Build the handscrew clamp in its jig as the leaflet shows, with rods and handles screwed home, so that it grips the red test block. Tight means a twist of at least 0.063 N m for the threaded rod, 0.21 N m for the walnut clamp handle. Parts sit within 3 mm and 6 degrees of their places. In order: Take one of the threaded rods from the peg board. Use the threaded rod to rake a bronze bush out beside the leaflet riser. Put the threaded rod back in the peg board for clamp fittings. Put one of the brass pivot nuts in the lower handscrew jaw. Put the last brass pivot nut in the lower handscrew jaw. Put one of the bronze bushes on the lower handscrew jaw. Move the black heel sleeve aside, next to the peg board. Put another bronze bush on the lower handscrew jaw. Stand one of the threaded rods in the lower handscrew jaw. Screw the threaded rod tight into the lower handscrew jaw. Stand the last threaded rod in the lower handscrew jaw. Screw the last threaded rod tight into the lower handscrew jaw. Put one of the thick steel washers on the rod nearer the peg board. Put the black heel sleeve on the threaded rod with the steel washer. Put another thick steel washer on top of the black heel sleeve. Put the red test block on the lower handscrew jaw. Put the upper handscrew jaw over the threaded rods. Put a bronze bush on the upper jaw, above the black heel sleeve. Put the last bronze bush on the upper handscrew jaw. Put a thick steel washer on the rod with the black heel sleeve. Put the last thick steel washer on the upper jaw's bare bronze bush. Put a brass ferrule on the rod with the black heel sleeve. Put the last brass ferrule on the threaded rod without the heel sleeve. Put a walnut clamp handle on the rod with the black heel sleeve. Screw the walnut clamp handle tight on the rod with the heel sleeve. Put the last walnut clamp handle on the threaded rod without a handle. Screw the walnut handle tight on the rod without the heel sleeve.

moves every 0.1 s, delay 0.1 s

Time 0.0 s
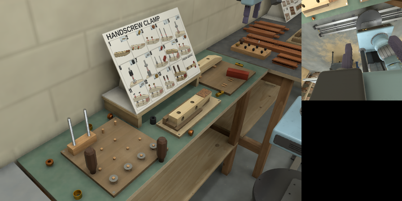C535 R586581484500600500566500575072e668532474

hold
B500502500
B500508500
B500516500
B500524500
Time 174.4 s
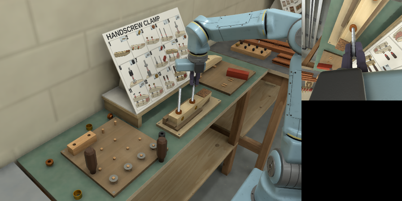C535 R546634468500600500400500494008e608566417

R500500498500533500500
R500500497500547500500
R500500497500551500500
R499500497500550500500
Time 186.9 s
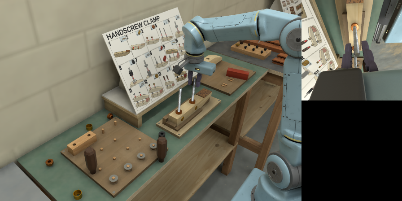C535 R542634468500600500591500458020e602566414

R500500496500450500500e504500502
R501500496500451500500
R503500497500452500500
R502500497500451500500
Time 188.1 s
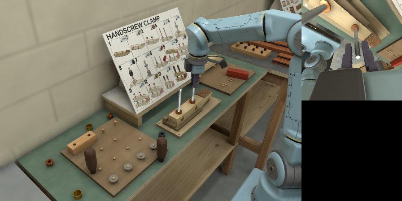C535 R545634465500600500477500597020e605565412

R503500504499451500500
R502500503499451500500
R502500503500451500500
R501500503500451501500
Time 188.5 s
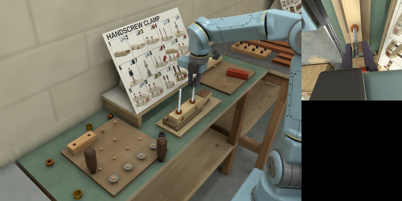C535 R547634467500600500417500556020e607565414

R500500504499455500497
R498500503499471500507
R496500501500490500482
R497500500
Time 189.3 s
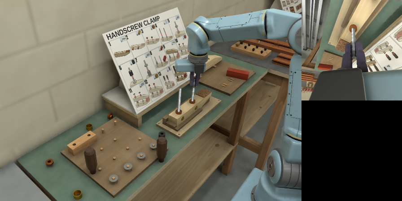C535 R546634468500600500400500496008e608566417

R500500498500541500500
R500500497500549500500
R499500497500550500500
R499500497500550500500
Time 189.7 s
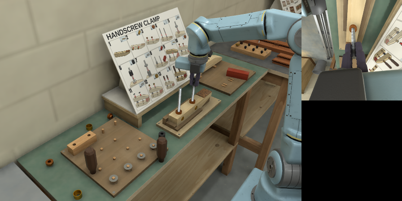C535 R546634468500600500411500545008e607566415

R498500498500550500500
R498500498500549500500
R498500498500549500500
R498500498500550500500
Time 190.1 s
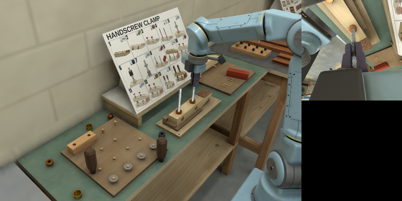C535 R545634467500600500466499594008e605565413

R497500498499549499500
R497500498499549499500
R497500499499549500500e500501503
R497500499499549500500
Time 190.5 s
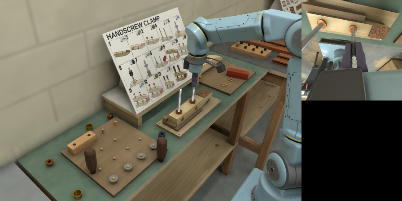C535 R544634467500600501541500591008e604565413

R497500499499549500500
R497500499499550500500
R498501500499549500500
R498501500499548500500
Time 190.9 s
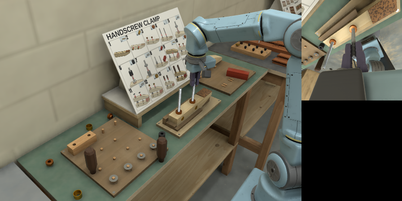C535 R544634467500600501593500538008e603566413

R498501500499549500500
R498501500499550500500
R499501500499550501500
R499501500499549501500
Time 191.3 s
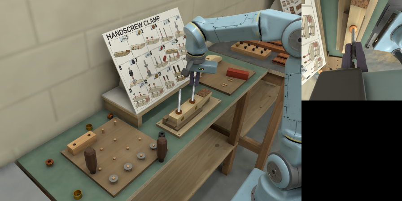C535 R544634468500600501590500456008e602566413

R499501500499549500500
R499501500499550500500
R500501500500549501500
R500500499500550501500
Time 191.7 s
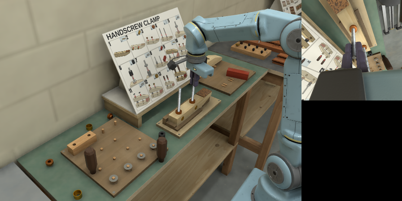C535 R544635469501600500545500411008e601566413

R500500499500550501500
R500500499500549501500
R501500499500549501500
R500500499500538501500
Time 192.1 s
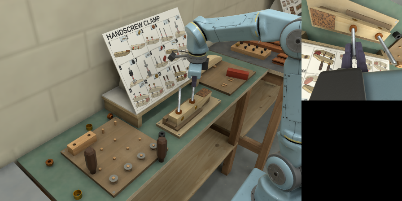C535 R545635469501600500470501404008e601566412

R500500499500518501500
hold
hold
hold
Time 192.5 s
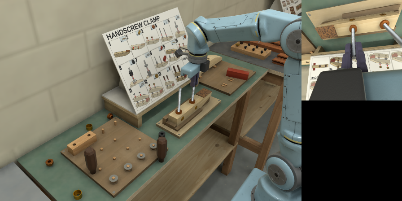C535 R545635469500600500440500420008e601565411

R499500500500500500515
R499500500500500500505
hold
hold
R499500500500499500507
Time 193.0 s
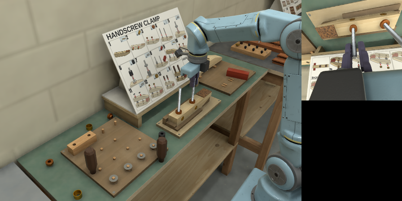C535 R545635469500600500439500420013e601565411

R501499502
R500499502500488500500
R499500502500468500500e502501506
R497501502499455500500
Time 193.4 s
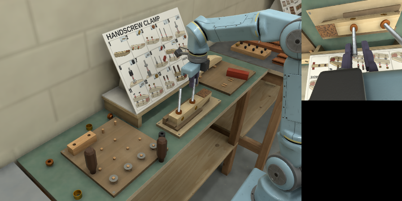C535 R545634470500600500445501416020e601566411

R497500501499452500500
R495500499500451500500
R496500499500450500500
R496500498500448500500
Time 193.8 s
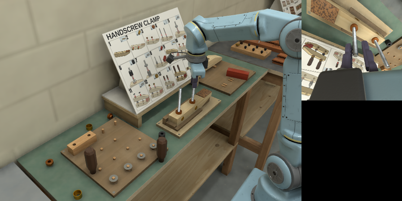C535 R544635470500600500513500401020e601566413

R497500497500448500500
R497500496499448500500
R498500497499450500500
R499500496500450500500
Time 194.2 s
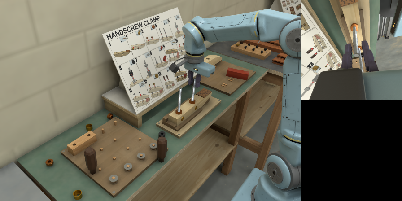C535 R542635469500600500580500440020e601566414

R500500496500451500500
R500500496500450500500e505500501
R501501496500450500500
R503500496500451500500
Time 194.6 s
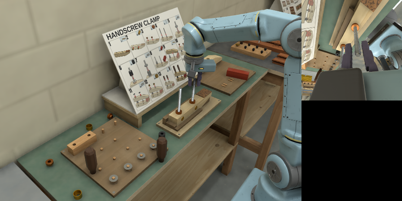C535 R542635467500600500599500512020e602566414

R502500496500451500500
R503500498500451500500
R503500498500452500500
R504500499500452500500
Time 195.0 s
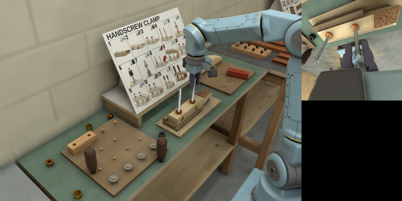C535 R543635466500600500565500576020e604566413

R504500500500452500500
R504500500500453500500
R504500500500453500500e505500502
R504500501499452500500
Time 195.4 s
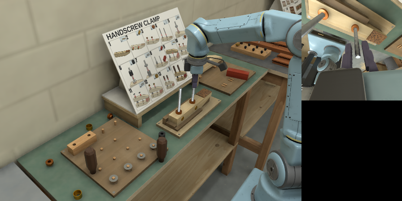C535 R545635465500600500497500600020e605565412

R504500503499452500500
R502500503500450500500
R502500503500450500500
R502500504499451500500
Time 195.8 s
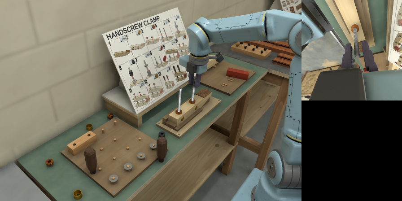C535 R546635466500600500430500572020e606566414

R501500504499451500500
R500501504500452501497e505501509
R498500502500470501507
R497500501500490500490
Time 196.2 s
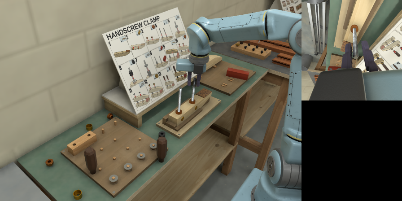C535 R547635468500600500400500500017e609566417

R496500500500499500483
R498500500500500500500
hold
R500500499500503500500
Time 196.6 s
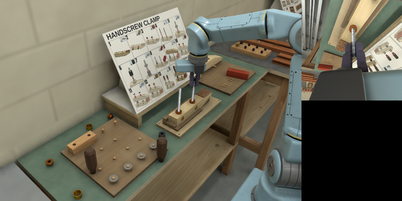C535 R546635468500600500400500496008e608566418

R500500499500520500500
R500500498500539500500
R500500497500548500500
R500500497500550500500
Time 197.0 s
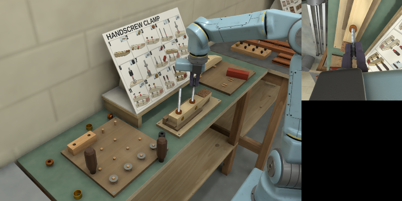C535 R546635468500600500404500526008e607566416

R499500498500550500500
R499500498500549500500
R498500498500548500500
R498500498499549500500
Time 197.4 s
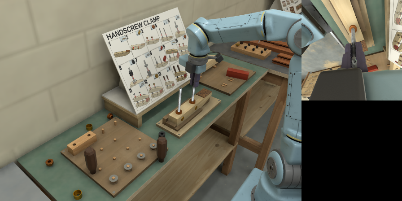C535 R545635467500600501448499585008e606565414

R498500498499548500500
R498499498500548499500
R497499498499548499500
R497500499499548500500
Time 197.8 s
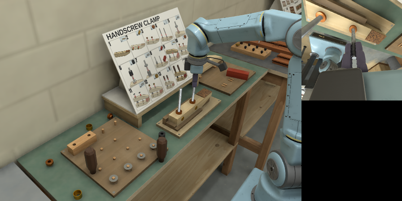C535 R544635467500600501529499596008e604565413

R498500499499548500500
R497500499499549500500
R497500500499548500500
R497500500499549500500
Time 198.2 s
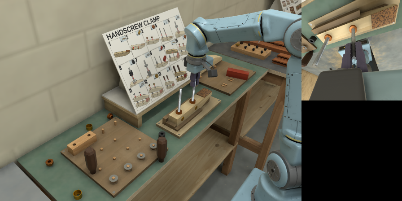C535 R544635467500600501586500551008e603565413

R498501500499548500500
R498501500500549500500
R498501500500549500500
R498501500499550500500e500501503
